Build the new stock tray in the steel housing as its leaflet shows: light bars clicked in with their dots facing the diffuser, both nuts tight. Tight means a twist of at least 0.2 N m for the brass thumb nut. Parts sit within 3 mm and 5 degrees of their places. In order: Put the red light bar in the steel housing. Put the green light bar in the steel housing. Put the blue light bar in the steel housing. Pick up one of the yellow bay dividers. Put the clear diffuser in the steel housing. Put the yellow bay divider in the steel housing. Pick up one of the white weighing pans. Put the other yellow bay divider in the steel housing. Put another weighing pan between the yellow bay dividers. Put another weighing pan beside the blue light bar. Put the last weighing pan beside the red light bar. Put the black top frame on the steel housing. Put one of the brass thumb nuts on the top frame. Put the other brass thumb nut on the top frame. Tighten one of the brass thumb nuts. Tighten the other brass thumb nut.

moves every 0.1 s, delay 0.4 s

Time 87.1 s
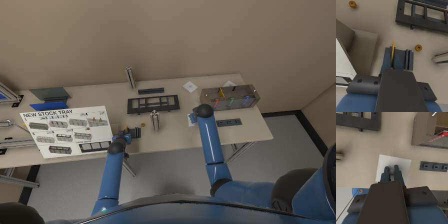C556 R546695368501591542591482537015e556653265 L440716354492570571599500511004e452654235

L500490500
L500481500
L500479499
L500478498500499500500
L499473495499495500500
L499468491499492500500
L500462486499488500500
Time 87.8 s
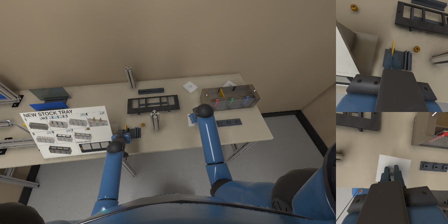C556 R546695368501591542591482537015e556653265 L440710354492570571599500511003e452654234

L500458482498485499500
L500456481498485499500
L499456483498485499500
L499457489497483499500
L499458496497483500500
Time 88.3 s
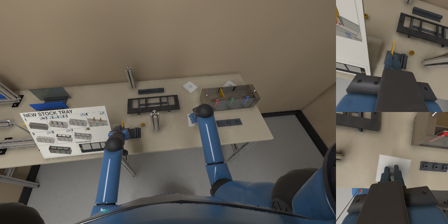C556 R546695368501591542591482537015e557653265 L440691348480571567596499529003e451653228

L499460508499483501500
L498463517500484501500
L499474516500489501500
L499487510500494501500
L499494504
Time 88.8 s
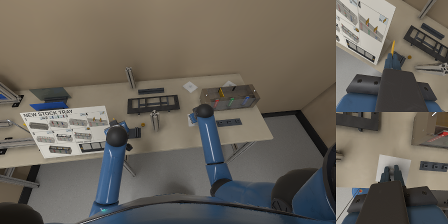C556 R546694368501591542591482537015e557653265 L440667344461573556582500557003e451654238

hold
hold
hold
hold
B504495493
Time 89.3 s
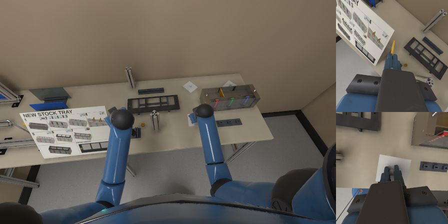C556 R546695368501591542591482537015e556653265 L439660348455573551575501566003e453653248

B512486480
B520476468
B525469459
B527465453
B528464451
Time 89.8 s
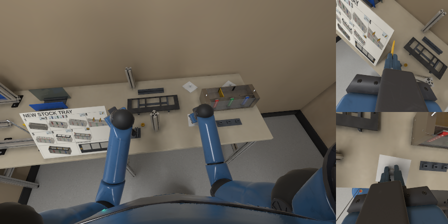C556 R547694369501591543591482536015e560653267 L440659349455573552575500566003e456653252

R501499499 B526467455
B522473462
L496498494501500499500 B515481472
L496499495 B508490485
B504496493
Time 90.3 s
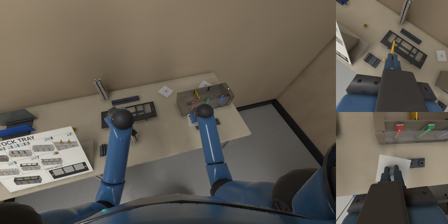C556 R545695367500591542591483537015e555653263 L439660348454573551575502566003e452653247

B507495490
B515490481
B522485471
B527481464
B530477460
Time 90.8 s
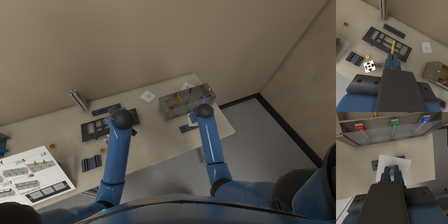C556 R547694369501591542591482536015e557653266 L440659349455573552575500566003e454653250

B531476458
B530477458
B527480462
L498498496 B523483468
B517488475
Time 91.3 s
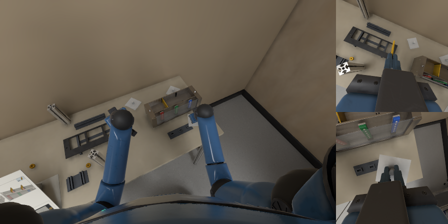C556 R546695367501591542591482537015e558653265 L439660348455573551575501566003e454653250

B511493484
B505497493
B505498494
B510496488
B518494481
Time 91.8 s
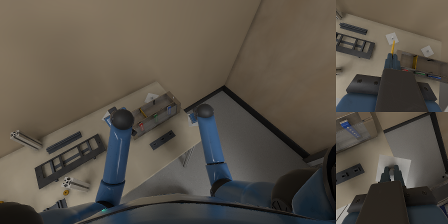C556 R546695368500591542591483537015e556653264 L439660348455573551575501566003e452653248

B524491474
B528489468
B531488464
B533488463
B532488463
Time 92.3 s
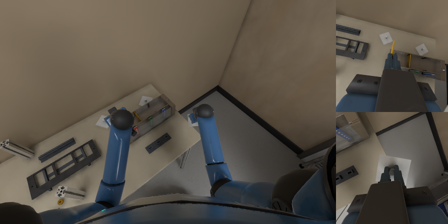C556 R547694369501590543591482536015e558653269 L440659350455573552575500566003e455654253

B529488465
B526490469
B522492475
B516494481
B510496489
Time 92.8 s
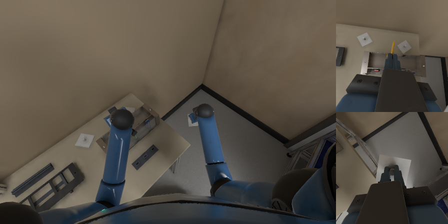C556 R546695368501591542591482537015e557653264 L439660348455573551575500566003e453653248

hold
hold
hold
hold
hold
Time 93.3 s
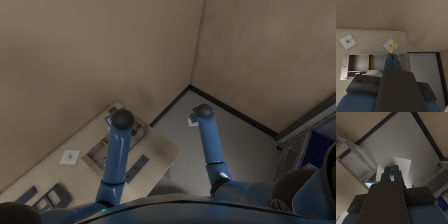C556 R546695367501591542591483537015e556653264 L439660348455573551575501566003e453653247

hold
hold
hold
hold
L500520497501495501500
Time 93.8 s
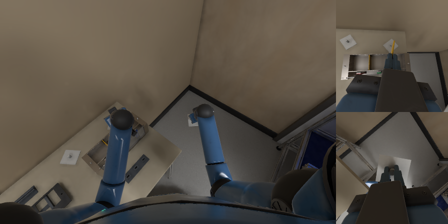C556 R546694368501591542591482537015e557653265 L439659349455573551575500566003e453653249

L501541496502490502500
L501548496503488502500
L501545497503489502500
L501537497502493501500
L501526498
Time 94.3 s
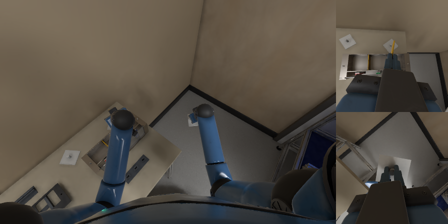C556 R546694368501591542591482537015e557653265 L440669348450572548570501572003e453654246

L500515499
L500507499500500500500
hold
hold
hold
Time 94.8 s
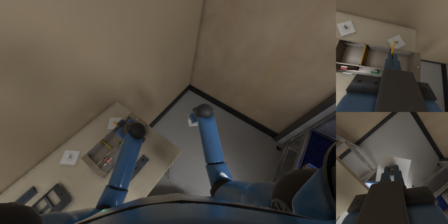C556 R546695368501591542591482537015e556653265 L440686347443569544561500579003e453654243

hold
hold
hold
hold
L500505500501500502500
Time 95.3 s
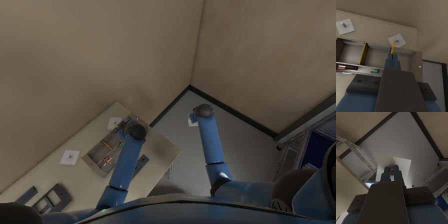C556 R546695368501591542591482537015e556653265 L440687347443569544561500579003e453654244

L501509501502500504500
L501509500502500503500
L501507500
L501503499
L501501499
L501501499499500499500
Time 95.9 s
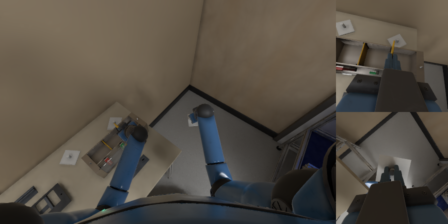C556 R546695368501591542591482537015e556653265 L440691347440566546561500579003e453654243

hold
L501501499499500498500
L501501499498500498500
L500502499498500497500
L500502499498500497500
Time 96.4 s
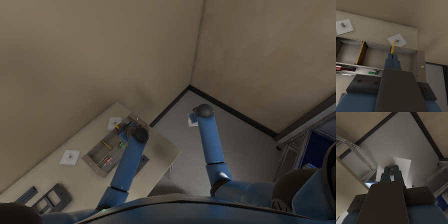C556 R546694368501591542591482537015e557653265 L440691347441566546561500579003e453654243

L500503499
L501503499
L501502499
hold
hold
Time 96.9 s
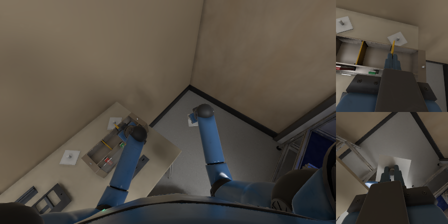C556 R546695368501591542591482537015e557653265 L440693347443569544561500579003e453654244

hold
L501514499
L501526499
L501523499
L501514499
hold
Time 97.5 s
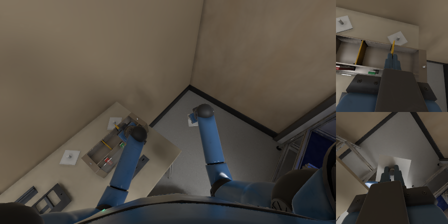C556 R546694368501591542591482537015e557653265 L440696347443569544561500579003e453654244

L501501499
hold
hold
L500500499500500500517
hold
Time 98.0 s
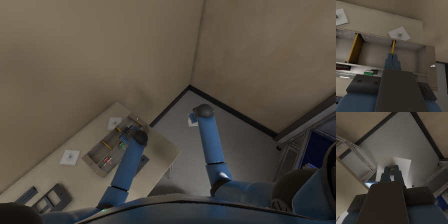C556 R546694368501591542591482537015e557653265 L440703347443569544561500579003e453654244

hold
hold
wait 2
L500500500
hold
hold
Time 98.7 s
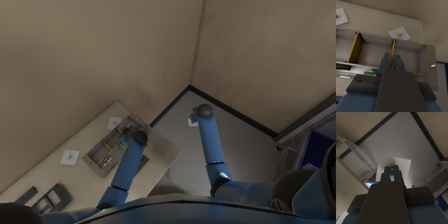C556 R546694368501591542591482537015e557653265 L440703347443569544561500579020e453654244

hold
L510488493
L515477486499500500522
L500479483497504499500
L479485484495509498500
L462491487493512497500
L452495489492513497500
L449497489493514497500
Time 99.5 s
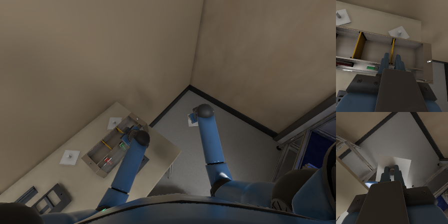C556 R546695368501591542591482537015e556653265 L442696342445571544563501577024e452654240

L450497489493514498500
L451498488492514498500
L452499488492514498500
L452501486493515498500
L452505483494515497500
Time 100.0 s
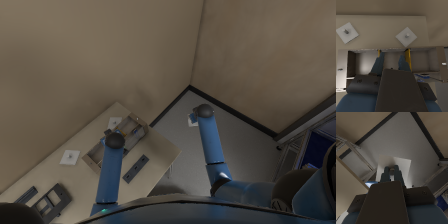C556 R546694368501591542591482537015e557653265 L420693336460579546580506560042e453654230

L453509482495515497500
L454511480496516498500
L455513478496516498500
L456514478496516497500
L457514478496516497500
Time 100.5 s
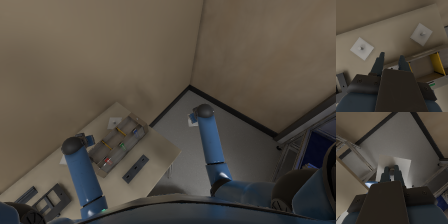C556 R546694368501591542591482537015e556653265 L391695327480587545595506531042e451654238

L458515478497515498500
L468518483498511498500
L480520489498507499500
L491514495
L498507498
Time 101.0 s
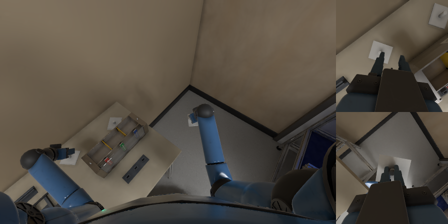C556 R546694368501591542591482537015e556653265 L369702316497590543600502503042e435652248

hold
L501500500
hold
hold
hold
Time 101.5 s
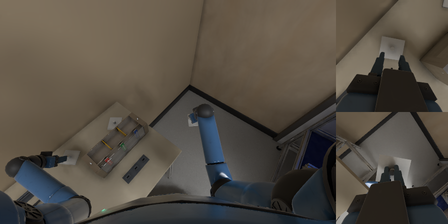C556 R546694368501591542591482537015e557653265 L361710312502591542600500494042e430651250

L501515509500501499500
L502529516
L501527515499500500500
L500519510
L500515507
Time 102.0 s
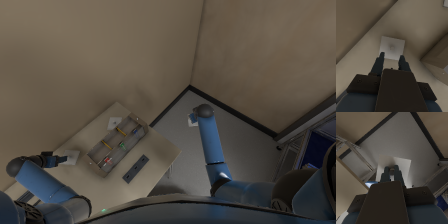C556 R546694368501591542591482537015e557653265 L361710312502591542600500494042e429650251

L501513505
L500507503
hold
hold
L501500500500500500460
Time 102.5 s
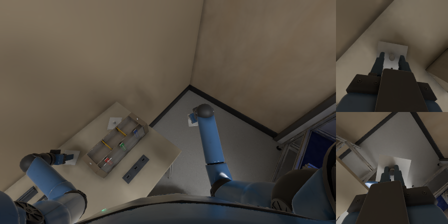C556 R546695368501591542591482537015e557653265 L362723319503591541600499494042e425649254

L501500500500500500460
L500500500500500500460
L500500499500500500460
hold
hold
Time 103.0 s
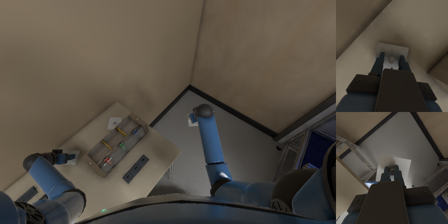C556 R546694368501591542591482537015e556653265 L362724320503591541600499494033e425648255

L500499500
hold
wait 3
L500490500
L500481500
L503477501500499500500
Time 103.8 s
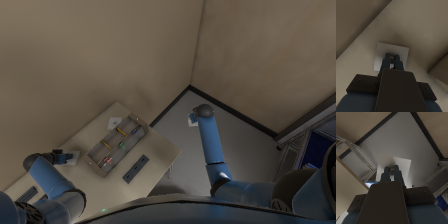C556 R546694368501591542591482537015e557653265 L362724319503591541600499494015e425648255

L507475503501497499500
L517471508501491498500
L526467512501486497500
L530465514501484496500
L531466515501484496500
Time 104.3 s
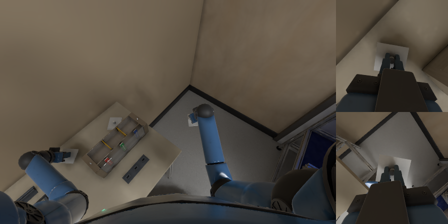C556 R546694368501591542591482537015e557653265 L364713320502591541600499498015e428650253

L533470514501484496500
L536473513501483495500
L538478512502483495500
L540484511502484496500
L543490510503484496500
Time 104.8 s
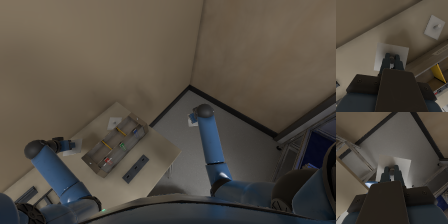C556 R546695368501591542591482537015e556653265 L379696328495591542596493526015e440653249

L546494509503484496500
L547496508503484495500
L547498508503484495500
L546499508503484496500
L544501508503484496500
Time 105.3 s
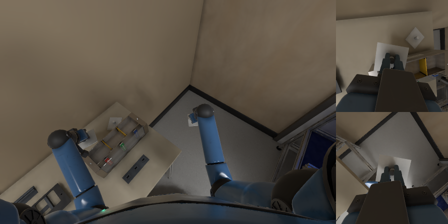C556 R546694368501591542591482537015e556653265 L405688334487589543580484557015e449654242

L533507506502488496500
L520513503501494497500
L509512501501497499500
L502507500
hold
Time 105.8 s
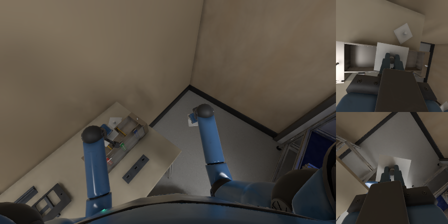C556 R546694368501591542591482537015e556653265 L426689338482589543562477575015e452654236

hold
hold
hold
hold
hold
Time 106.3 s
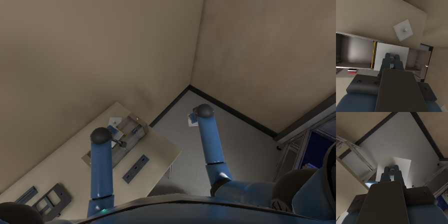C556 R546694368501591542591482537015e556653265 L428693338481588543559476577015e452654235

hold
L500507500
L500514501
L500515501
L500513500
L500513499
L500511499
L500506499
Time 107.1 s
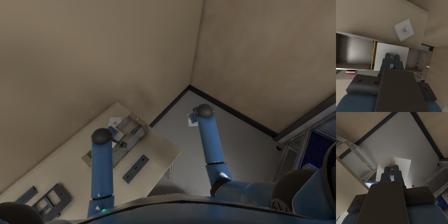C556 R546694368501591542591482537015e556653265 L428697339481588543560476577015e452654235

hold
L500500500
hold
hold
hold
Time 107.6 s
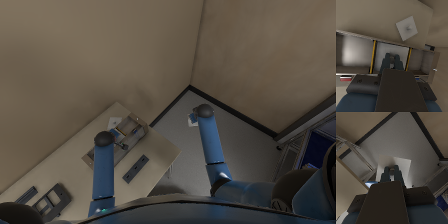C556 R546694368501591542591482537015e556653265 L428702339481588543560476577015e452654234

L501506500494501504500
L501511501489501509500
L501512502488500510500
L501512501489500508500
L501509500493500505500
L500506499
hold
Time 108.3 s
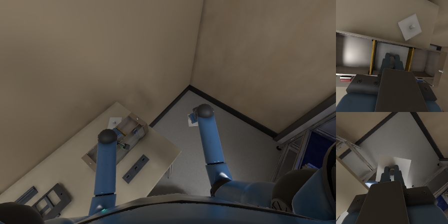C556 R546694368501591542591482537015e557653265 L429706339474591533562489578015e451654241

hold
hold
hold
hold
hold
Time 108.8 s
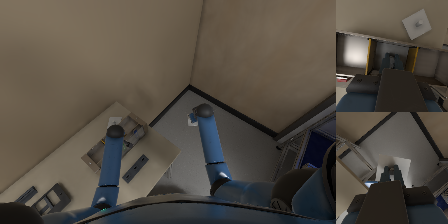C556 R546694368501591542591482537015e556653265 L429709339468591526562500579015e451654244

L500500501
hold
hold
hold
L500500500500500500510
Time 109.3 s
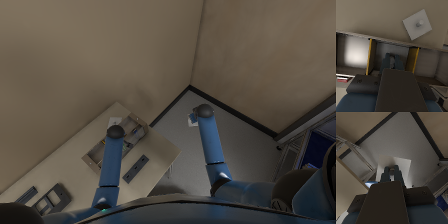C556 R546695368501591542591482537015e556653265 L429709339468591525562500579015e451654244

hold
hold
hold
hold
hold
L506485496
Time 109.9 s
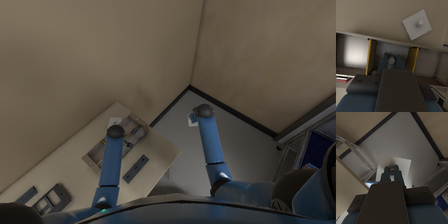C556 R546694368501591542591482537015e556653265 L429710339468591525562500579025e451654244

L510471493500501500517
L506471497499505500500
L501478504499510499500
L495485511498514499500
L491489515498517499500
L490491517498518498500
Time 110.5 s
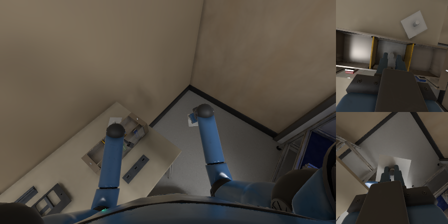C556 R546694368501591542591482537015e556653265 L431700338469591526565500576025e451654243

L490492516498519498500
L491493515498519499500
L491494515498518499500
L491496515498518499500
L491499515499518499500
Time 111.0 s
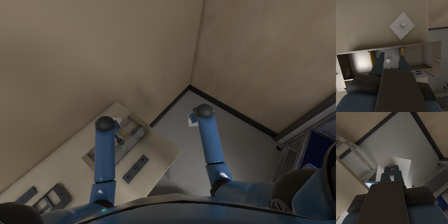C556 R546695368501591542591482537015e557653265 L427693346483593531588500548042e450653249

L491502515500518499500
L492504515502518499500
L492506515503518500500
L492507515504518500500
L492510513504518500500
